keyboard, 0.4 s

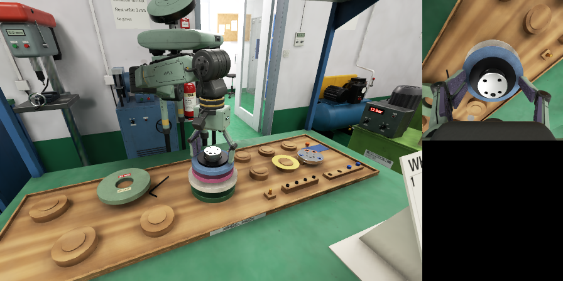R 0 290 475, 0 100 0, 89 0 -45, 101. Base. Camera 418, -1 45 89, 100 1 0

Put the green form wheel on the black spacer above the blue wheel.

> r10 s1 z4
